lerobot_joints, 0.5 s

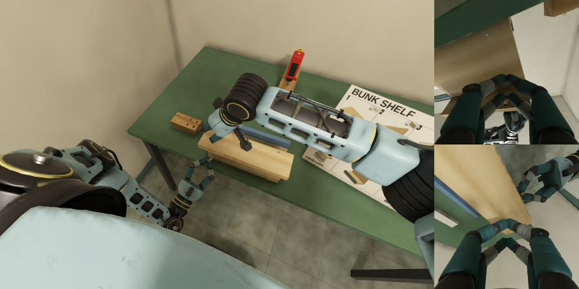R joints 78 -2 -88 86 67 -69 -64, 424 189 220, 19 37 -91, -89 45 0, 0, tips 18 -4 129, 19 5 131, -19 5 130, -19 -4 130. L joints 28 42 -113 85 -86 -101 29, 379 204 87, 94 -11 32, 0 94 35, 0, tips 18 5 131, 19 -8 131, -19 -9 132, -19 11 132. Torso joints 762. Base. Head 27 56. Camera 116 34 670, 49 25 -83, 45 -89 0
{"right_j1.pos": 78.2, "right_j2.pos": -2.2, "right_j3.pos": -87.5, "right_j4.pos": 85.5, "right_j5.pos": 67.2, "right_j6.pos": -69.4, "right_j7.pos": -64.1, "right_grip.pos": 0, "right_thumb_x.pos": 18.1, "right_thumb_y.pos": -3.6, "right_thumb_z.pos": 129.0, "right_index_x.pos": 18.6, "right_index_y.pos": 4.8, "right_index_z.pos": 130.6, "right_middle_x.pos": -18.6, "right_middle_y.pos": 4.6, "right_middle_z.pos": 130.2, "right_ring_x.pos": -18.6, "right_ring_y.pos": -4.2, "right_ring_z.pos": 130.2, "left_j1.pos": 28.1, "left_j2.pos": 41.5, "left_j3.pos": -112.5, "left_j4.pos": 84.9, "left_j5.pos": -86.4, "left_j6.pos": -101.3, "left_j7.pos": 28.8, "left_grip.pos": 0, "left_thumb_x.pos": 18.3, "left_thumb_y.pos": 5.3, "left_thumb_z.pos": 131.0, "left_index_x.pos": 18.6, "left_index_y.pos": -7.7, "left_index_z.pos": 131.2, "left_middle_x.pos": -18.6, "left_middle_y.pos": -9.0, "left_middle_z.pos": 131.7, "left_ring_x.pos": -18.6, "left_ring_y.pos": 10.7, "left_ring_z.pos": 131.6, "t1.pos": 762.5, "forward.pos": 0.0, "left.pos": 0.0, "turn_left.pos": 0.0, "pan.pos": 26.6, "tilt.pos": 56.4}

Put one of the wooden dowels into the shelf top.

{"right_j1.pos": 78.1, "right_j2.pos": -2.2, "right_j3.pos": -87.6, "right_j4.pos": 85.5, "right_j5.pos": 67.1, "right_j6.pos": -69.3, "right_j7.pos": -64.0, "right_grip.pos": 0, "right_thumb_x.pos": 18.2, "right_thumb_y.pos": 27.5, "right_thumb_z.pos": 103.5, "right_index_x.pos": 18.6, "right_index_y.pos": -40.4, "right_index_z.pos": 83.7, "right_middle_x.pos": -18.6, "right_middle_y.pos": -39.3, "right_middle_z.pos": 84.5, "right_ring_x.pos": -18.6, "right_ring_y.pos": 39.7, "right_ring_z.pos": 84.5, "left_j1.pos": 26.2, "left_j2.pos": 33.9, "left_j3.pos": -108.7, "left_j4.pos": 74.0, "left_j5.pos": -90.3, "left_j6.pos": -102.8, "left_j7.pos": 54.6, "left_grip.pos": 0, "left_thumb_x.pos": 18.3, "left_thumb_y.pos": 2.5, "left_thumb_z.pos": 129.8, "left_index_x.pos": 18.6, "left_index_y.pos": -3.8, "left_index_z.pos": 129.8, "left_middle_x.pos": -18.6, "left_middle_y.pos": -3.3, "left_middle_z.pos": 130.1, "left_ring_x.pos": -18.6, "left_ring_y.pos": 4.6, "left_ring_z.pos": 129.5, "t1.pos": 763.0, "forward.pos": 0.2, "left.pos": 0.0, "turn_left.pos": 0.0, "pan.pos": 26.6, "tilt.pos": 56.4}
